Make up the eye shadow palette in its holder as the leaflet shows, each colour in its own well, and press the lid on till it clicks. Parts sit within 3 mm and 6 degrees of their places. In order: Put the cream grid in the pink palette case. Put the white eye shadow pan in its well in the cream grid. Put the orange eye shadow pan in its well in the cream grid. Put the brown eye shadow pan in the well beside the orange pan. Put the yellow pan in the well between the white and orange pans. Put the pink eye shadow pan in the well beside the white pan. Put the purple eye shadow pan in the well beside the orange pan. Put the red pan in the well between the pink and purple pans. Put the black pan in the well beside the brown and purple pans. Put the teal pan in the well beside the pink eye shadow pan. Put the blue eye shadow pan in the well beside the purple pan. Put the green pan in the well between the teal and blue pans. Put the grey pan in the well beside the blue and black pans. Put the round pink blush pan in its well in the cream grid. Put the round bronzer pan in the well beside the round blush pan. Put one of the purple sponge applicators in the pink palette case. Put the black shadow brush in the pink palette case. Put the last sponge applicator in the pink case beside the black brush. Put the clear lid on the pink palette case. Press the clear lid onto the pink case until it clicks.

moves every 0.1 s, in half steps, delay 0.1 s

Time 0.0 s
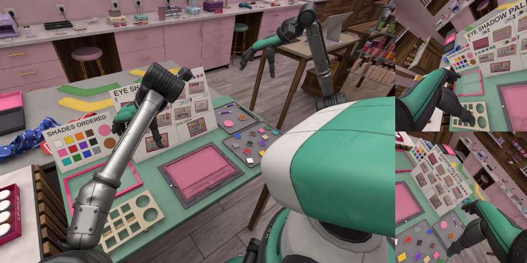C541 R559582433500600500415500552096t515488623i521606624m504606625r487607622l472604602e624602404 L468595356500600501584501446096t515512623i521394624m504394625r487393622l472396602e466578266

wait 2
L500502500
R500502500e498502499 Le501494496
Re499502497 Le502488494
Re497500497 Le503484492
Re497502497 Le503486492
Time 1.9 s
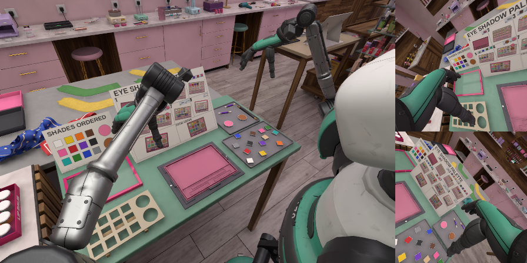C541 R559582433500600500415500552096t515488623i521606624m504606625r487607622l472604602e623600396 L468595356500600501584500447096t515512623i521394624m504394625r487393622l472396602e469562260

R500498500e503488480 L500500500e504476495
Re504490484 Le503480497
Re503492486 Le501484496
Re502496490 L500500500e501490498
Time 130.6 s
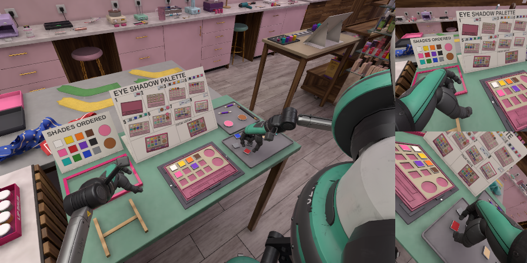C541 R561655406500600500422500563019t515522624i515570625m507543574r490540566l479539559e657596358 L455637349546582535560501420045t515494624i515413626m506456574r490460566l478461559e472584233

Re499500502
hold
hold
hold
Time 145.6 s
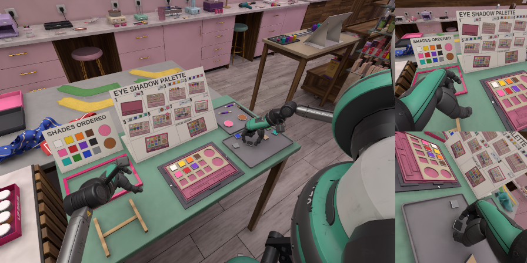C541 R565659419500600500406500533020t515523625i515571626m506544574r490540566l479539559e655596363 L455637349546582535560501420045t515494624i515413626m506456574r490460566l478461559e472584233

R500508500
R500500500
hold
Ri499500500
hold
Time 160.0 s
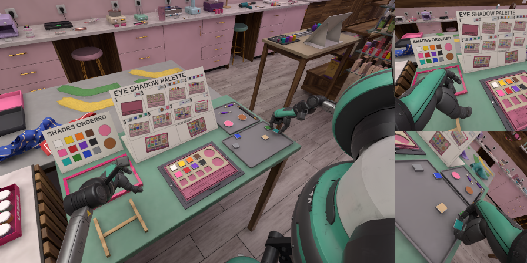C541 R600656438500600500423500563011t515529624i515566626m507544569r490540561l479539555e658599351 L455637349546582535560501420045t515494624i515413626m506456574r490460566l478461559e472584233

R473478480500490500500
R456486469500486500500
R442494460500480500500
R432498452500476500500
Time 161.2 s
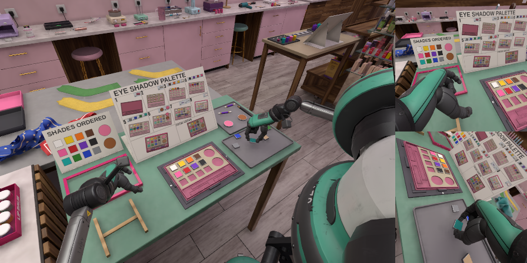C541 R564651414500600500403500525011t515528624i516565626m507544566r490541559l479540554e655598360 L455637349546582535560501420045t515494624i515413626m506456574r490460566l478461559e472584233

R425500449499474502500
R425500449499474502500
R425498449499474502500
R425496449499474502500
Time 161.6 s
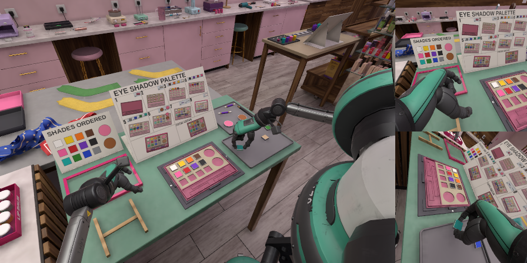C541 R548652403500600500400500506011t515528624i516565626m507544566r490541559l479540554e649598370 L455637349546582535560501420045t515494624i515413626m506456574r490460566l478461559e472584233

R425498449499474502500
R425500449499474502500
R423500449499476502500
R423498447499476502500
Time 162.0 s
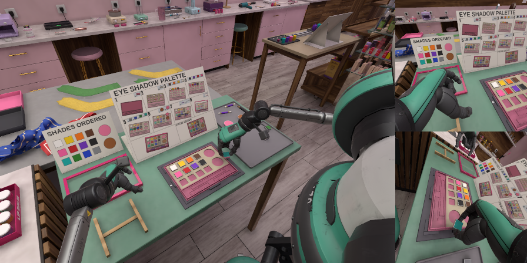C541 R533652392500600500401500488011t515528624i516565626m507544566r490541559l479540554e638599380 L455637349546582535560501420045t515494624i515413626m506456574r490460566l478461559e472584233

R422498444499474502500e423544508
R423498447499474502500
R425498448499474502500
R432498452499476502500
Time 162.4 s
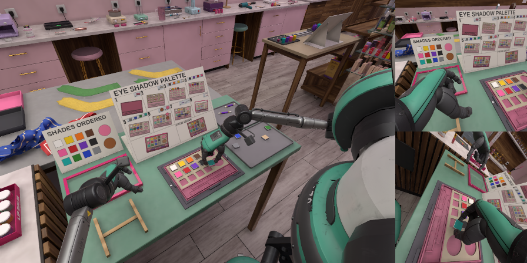C541 R517652381500600500405500470011t515528624i516565626m507544566r490541559l479540554e622607383 L455637349546582535560501420045t515494624i515413626m506456574r490460566l478461559e472584233

R438500454499478502500
R443498458500480500500
R448496462500482500500
R453496466499484502500
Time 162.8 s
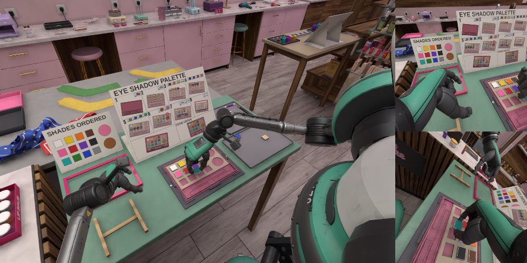C541 R504652372500600500411500455011t515528624i516565626m507544566r490541559l479540554e607612382 L455637349546582535560501420045t515494624i515413626m506456574r490460566l478461559e472584233

R460498471499486502500
R467504480501490503500
R479510488502494501500
R489518494500496500500
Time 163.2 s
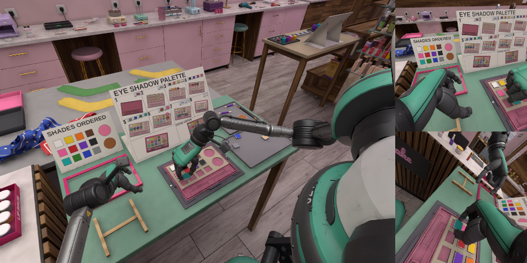C541 R496651366500600500416500446011t515528624i516565626m507544566r490541559l479540554e597614380 L455637349546582535560501420045t515494624i515413626m506456574r490460566l478461559e472584233

R495520496
R499516497
R500510500
hold
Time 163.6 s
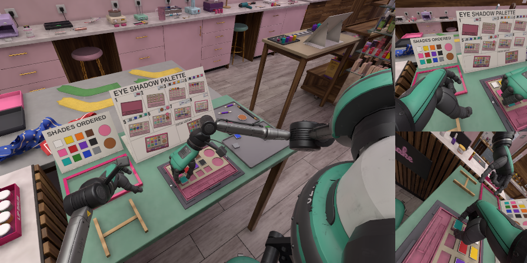C541 R493655365500600500417500444011t515528624i516565626m507544566r490541559l479540554e595615379 L455637349546582535560501420045t515494624i515413626m506456574r490460566l478461559e472584233

R500502500
hold
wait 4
R501500503500504500500
R501500504500508500500
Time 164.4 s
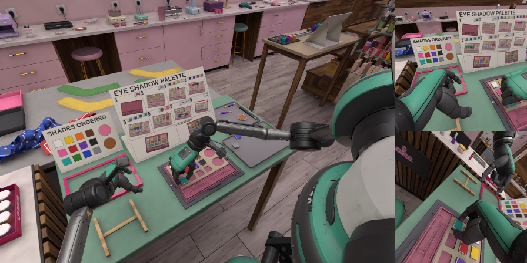C541 R493656365500600500417500444011t515528624i516565626m507544566r490541559l479540554e595615379 L455637349546582535560501420045t515494624i515413626m506456574r490460566l478461559e472584233

R499502504
R499502502
hold
hold
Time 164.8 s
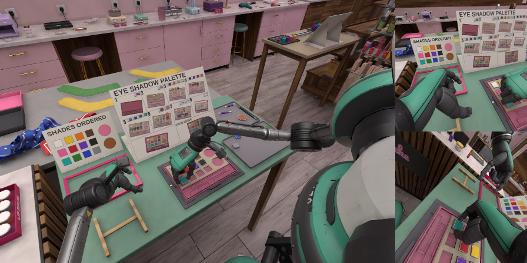C541 R493657365500600500415500447011t515528624i516565626m507544566r490541559l479540554e595616379 L455637349546582535560501420045t515494624i515413626m506456574r490460566l478461559e472584233

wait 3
Rt501503500i500497499
R500500500t500501500i500499500
Rt500499500i500501500
Rt500499500i500502500
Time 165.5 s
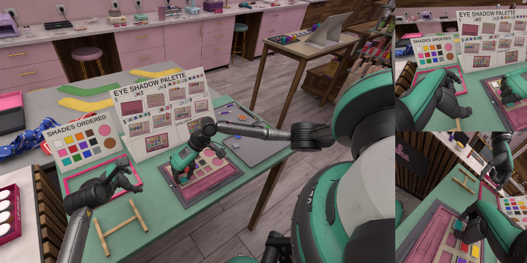C541 R493657365500600500415500447012t516528625i515565626m507544566r490541559l479540554e596616379 L455637349546582535560501420045t515494624i515413626m506456574r490460566l478461559e472584233

Rt500498500i500502500
Rt500497500i500503500
Ri500503500
Ri500503500
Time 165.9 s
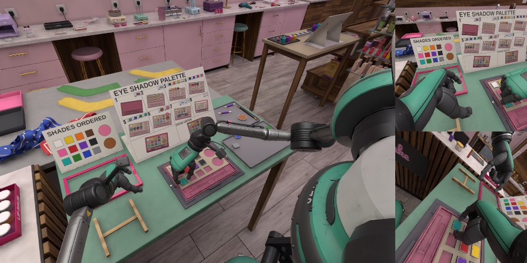C541 R493657365500600500415500447015t515526625i515567626m507544566r490541559l479540554e596616379 L455637349546582535560501420045t515494624i515413626m506456574r490460566l478461559e472584233

Ri500503500
Ri500504500
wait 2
Ri500504501
hold
Ri499504501
hold
Ri499505501
R500496500
R499488502
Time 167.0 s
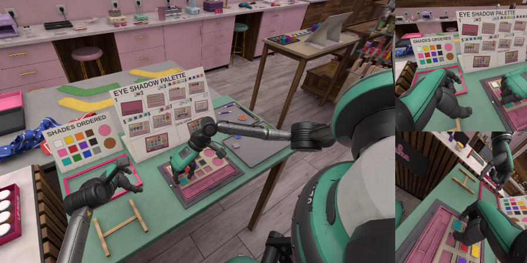C541 R493657365500600500415500447017t515524625i515569626m507544566r490541559l479540554e596615379 L455637349546582535560501420045t515494624i515413626m506456574r490460566l478461559e472584233

R504482508500502500500i500505500
R514480516i500499499m500500503r500500502l500500502
R527486527i500497499m500499505r500500503l500500503
R537492539500502500500i500496500m500500506r500500504
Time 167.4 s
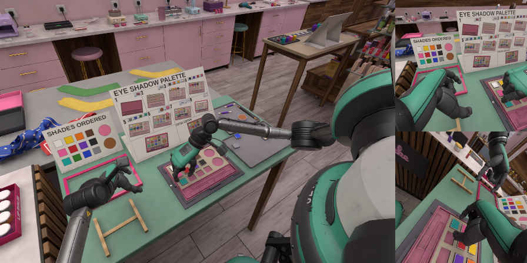C541 R494654366500600500415500448020t515524625i515574626m507544566r490541559l479540554e597615380 L455637349546582535560501420045t515494624i515413626m506456574r490460566l478461559e472584233

R547498551500504500500i500498500
R557498559500504500500r500500502l500500502
R564498564500504500500m499500502r500500502
R565496568
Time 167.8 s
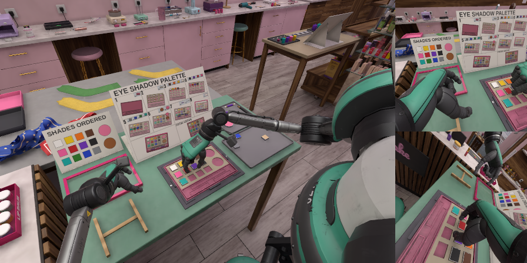C541 R504653377499600500414500450018t515524625i515570626m507544573r490541564l479540557e606611384 L455637349546582535560501420045t515494624i515413626m506456574r490460566l478461559e472584233

R564498570500504500500l500499501e554474511
R562500569r500499501
R563502567499504497500
R562498569501504498500
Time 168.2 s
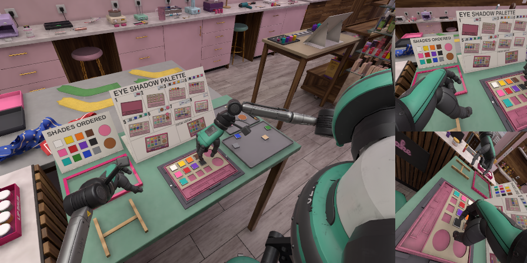C541 R515652389499600500412499452018t515524625i515570626m506544574r490541565l479540559e619605386 L455637349546582535560501420045t515494624i515413626m506456574r490460566l478461559e472584233

R562498569501504498500t500499500
R563500567500504500500
R565500568500504500500
R566500571501504498500
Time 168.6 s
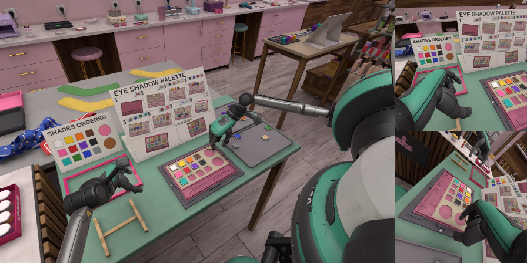C541 R530652405499600500411499455019t515523625i515570626m506544574r490540566l478539559e628599387 L455637349546582535560501420045t515494624i515413626m506456574r490460566l478461559e472584233

R563500567499504497500i500501500
R558500563500504500500
R552500557500504500500
R547500551501504498500
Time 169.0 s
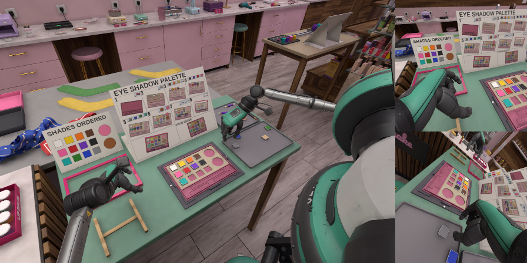C541 R543652419499600500410499457019t515523625i515571626m506544574r490540566l478539559e633595387 L455637349546582535560501420045t515494624i515413626m506456574r490460566l478461559e472584233

R539500544
R534504536
R523512525
R512520513
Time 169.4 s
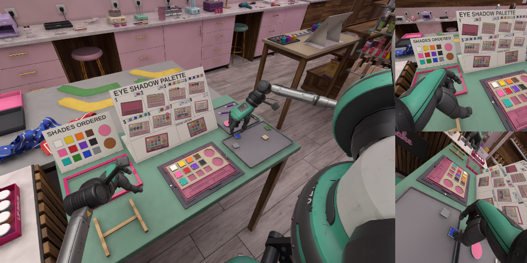C541 R551652428499600500409499459020t515523625i515571626m506544574r490540566l478539559e634594387 L455637349546582535560501420045t515494624i515413626m506456574r490460566l478461559e472584233

R505522504
R502520501500502500500
R500512500
R500506500
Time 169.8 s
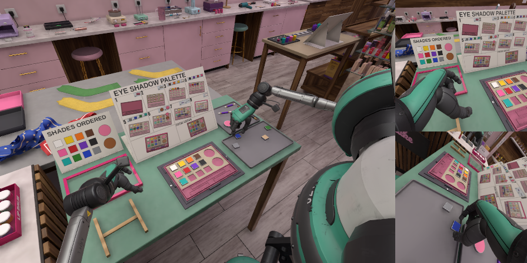C541 R553657431499600500409500459020t515523625i515571626m506544574r490540566l478539559e633595387 L455637349546582535560501420045t515494624i515413626m506456574r490460566l478461559e472584233

hold
hold
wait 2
R500500500500498500500
R500504500500496500500
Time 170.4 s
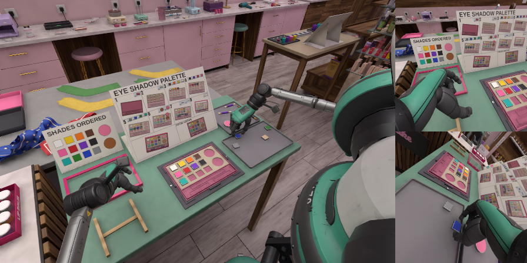C541 R553657431499600500408499460020t515523625i515571626m506544574r490540566l478539559e633595387 L455637349546582535560501420045t515494624i515413626m506456574r490460566l478461559e472584233

R500506500
R501506498500498500500
R501506498
R500506500
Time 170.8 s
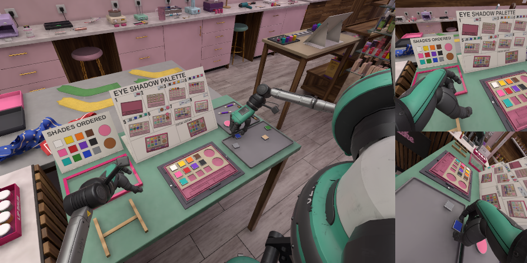C541 R553659431499600500409499458020t515523625i515571626m506544574r490540566l478539559e633596387 L455637349546582535560501420045t515494624i515413626m506456574r490460566l478461559e472584233

R500506500
R500506500
R500508500
R500508500
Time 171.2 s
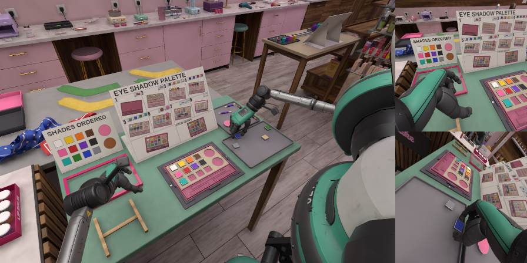C541 R553660430499600500409499458020t515523625i515571626m506544574r490540566l478539559e632597386 L455637349546582535560501420045t515494624i515413626m506456574r490460566l478461559e472584233

R500500500
Rt499500499i499500499
hold
Rt500499500
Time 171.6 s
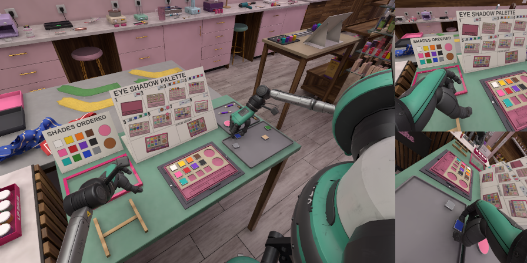C541 R553660431499600500409500458019t515523624i515571625m506544574r490540566l478539559e632597386 L455637349546582535560501420045t515494624i515413626m506456574r490460566l478461559e472584233

hold
hold
Rt500504500i500497500
Rt500505500
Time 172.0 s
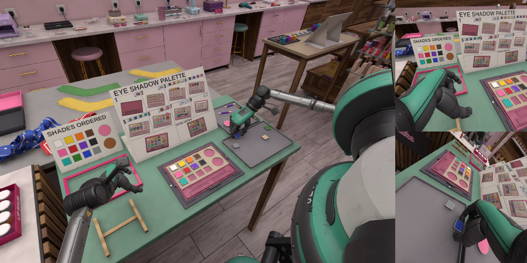C541 R553660430499600500409499458020t515522624i515571625m506544574r490540566l478539559e632597386 L455637349546582535560501420045t515494624i515413626m506456574r490460566l478461559e472584233

Rt500505500i500497501
Rt500505500i500497500
Rt500505500i500496500
Rt500504500i500494500
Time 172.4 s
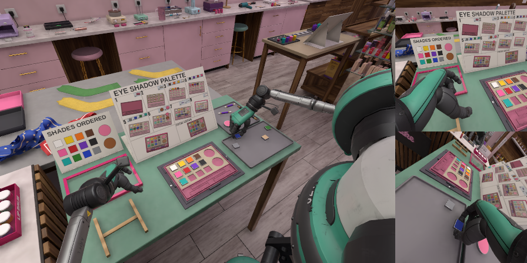C541 R553660431499600500409499458013t515528624i515568625m506544574r490540566l478539559e632597386 L455637349546582535560501420045t515494624i515413626m506456574r490460566l478461559e472584233

Rt500501500i500498500
Rt500505498i501495498m500500498r500500498l500500499
Rm500500497r500500497l501500497
Rt500508498i500493498
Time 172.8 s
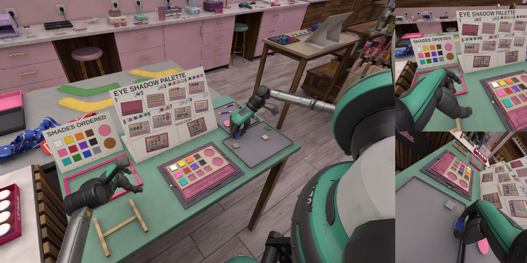C541 R553660431499600500409499458011t515529624i515566625m506544573r490540565l478539559e632597386 L455637349546582535560501420045t515494624i515413626m506456574r490460566l478461559e472584233

Ri500494499m500500497r500500497l501500497
R500494500m500500497r500500497
R500488500t501507499m500500497l500501498
R500480500
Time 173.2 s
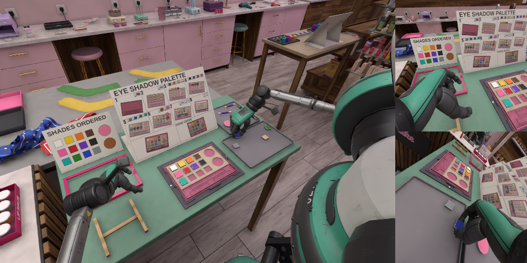C541 R553660431499600500409499458011t515529624i515566625m506544570r490540561l479539555e632597386 L455637349546582535560501420045t515494624i515413626m506456574r490460566l478461559e472584233

R500472500i501493499m500500498r499501499l500501499
R498468495
R488472485500498500500
R476478472m500500499r500501499
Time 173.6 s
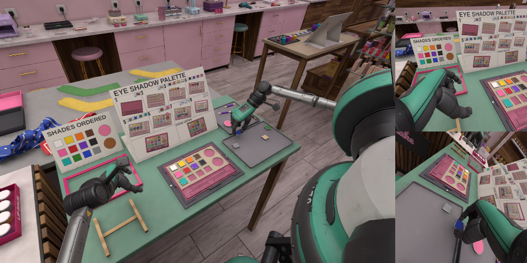C541 R553655430499600500409499458010t515530625i515566626m506544567r490541560l479540554e634595387 L455637349546582535560501420045t515494624i515413626m506456574r490460566l478461559e472584233

R464488457500496500500
R456496444
R449500435500496500500
R445498429500496500500
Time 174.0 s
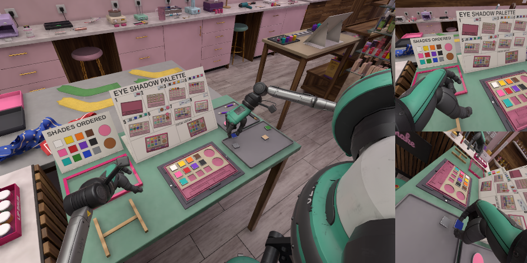C541 R546652422500600500410500456011t515529625i515566626m506544566r490541559l479541554e634595387 L455637349546582535560501420045t515494624i515413626m506456574r490460566l478461559e472584233

R443498428500494500500
R440498430
R440498430499496502500
R442498430499494502500
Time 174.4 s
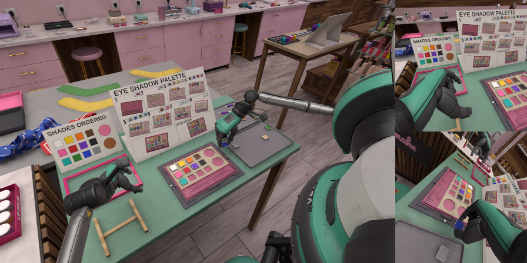C541 R533652406500600500412500453011t515529625i515566626m506544566r490541559l479541554e630598387 L455637349546582535560501420045t515494624i515413626m506456574r490460566l478461559e472584233

R445500429
R447500430500496500500
R449500435500496500500
R453498443499496502500
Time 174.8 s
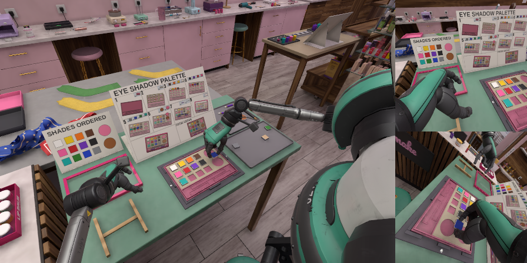C541 R521652391500600500414500450011t515529625i515566626m506544566r490541559l479541554e623603387 L455637349546582535560501420045t515494624i515413626m506456574r490460566l478461559e472584233

R460498447499496502500
R464498451500496500500
R466498454
R469502461499498502500
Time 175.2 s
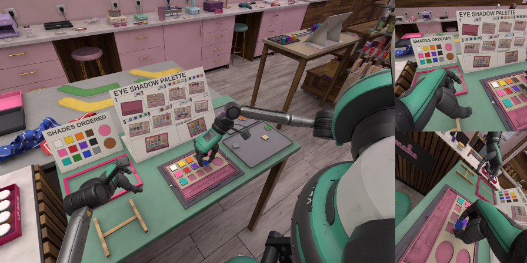C541 R513652380500600500415500447011t515529625i515566626m506544566r490541559l479541554e616607385 L455637349546582535560501420045t515494624i515413626m506456574r490460566l478461559e472584233

R479508471499498502500
R487514483
R494518494
R498520499
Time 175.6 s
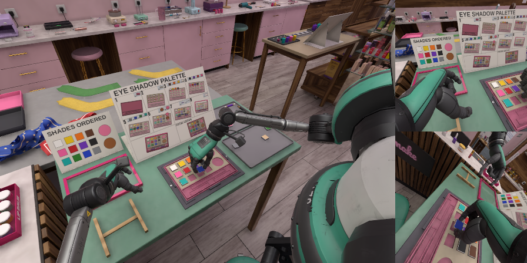C541 R509654375500600500416500446011t515529625i515566626m506544566r490541559l479541554e611610384 L455637349546582535560501420045t515494624i515413626m506456574r490460566l478461559e472584233

R500518500
R500512500
hold
hold
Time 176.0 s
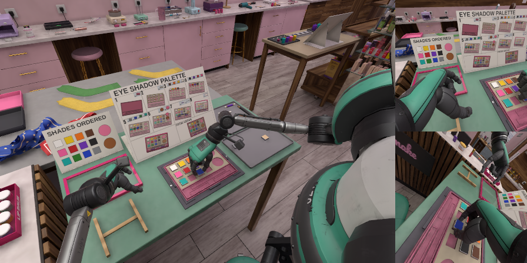C541 R508657375499600500416499446011t515529625i515566626m506544566r490541559l479541554e611611383 L455637349546582535560501420045t515494624i515413626m506456574r490460566l478461559e472584233

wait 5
R502500501500504500500
R502500501500508500500
R502500501500508500500
R502498501
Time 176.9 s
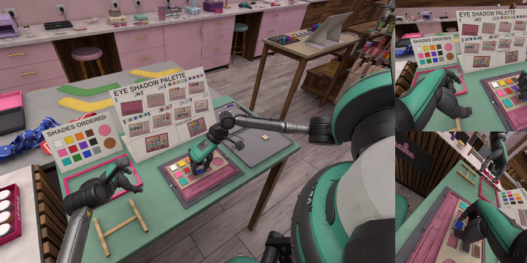C541 R509657375499600500414499449011t515529625i515566626m506544566r490541559l479541554e612611382 L455637349546582535560501420045t515494624i515413626m506456574r490460566l478461559e472584233

R502498501
hold
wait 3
R500500500500492500500
R500500500500486500500
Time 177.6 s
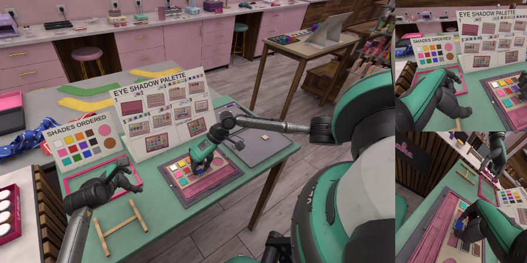C541 R509657375499600500413499450011t515529625i515566626m506544566r490541559l479541554e612611382 L455637349546582535560501420045t515494624i515413626m506456574r490460566l478461559e472584233

R499498502500488500500
hold
R500500500
hold
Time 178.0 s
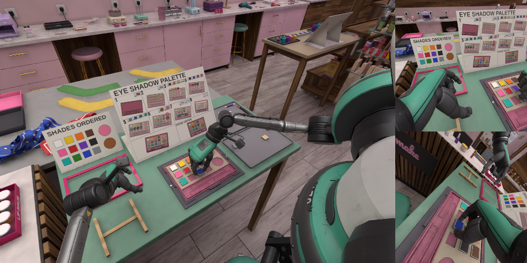C541 R509657376499600500417499444011t515529625i515566626m506544566r490541559l479541554e611611383 L455637349546582535560501420045t515494624i515413626m506456574r490460566l478461559e472584233

hold
hold
Rt500503499i501496499
Rt501500500i500499500
Rt500499500i500501500
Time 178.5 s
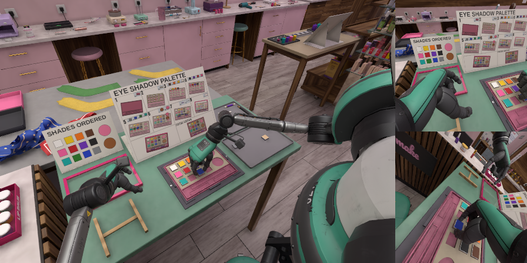C541 R509657376499600500417499444011t515529625i515566626m506544566r490541559l479541554e611611383 L455637349546582535560501420045t515494624i515413626m506456574r490460566l478461559e472584233

Rt500499500i500502500
Rt500498500i500503500
Rt500497500i500503500
Rt500497500i500502500m500500502r500500502l500500501
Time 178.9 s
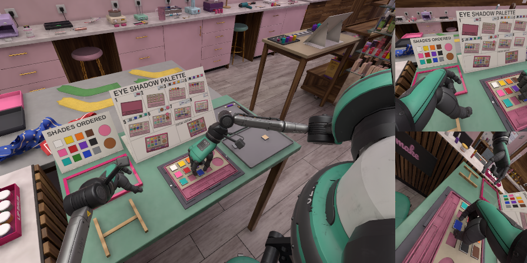C541 R509657376499600500417499444015t515527625i515569626m506544566r490541559l479541554e611611383 L455637349546582535560501420045t515494624i515413626m506456574r490460566l478461559e472584233

Ri500500499m500500505r500500503l500499503
Ri500499500m500500506r500500503l500498503
Ri500499500m500500505r500500503l501498503
Rm500500502l500500502
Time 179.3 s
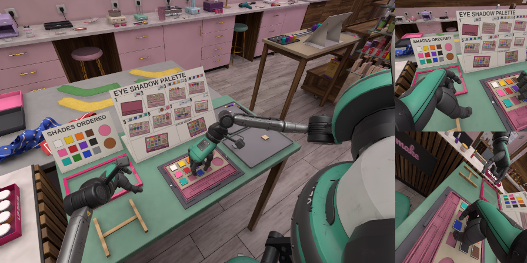C541 R509657376499600500417499444017t515525625i515570625m506544571r490541562l478539556e611611383 L455637349546582535560501420045t515494624i515413626m506456574r490460566l478461559e472584233

Rm500500502r500500502l500500502
Rr500500502
hold
Rr500499501
Rr500499501
hold
R500494500
R502486501
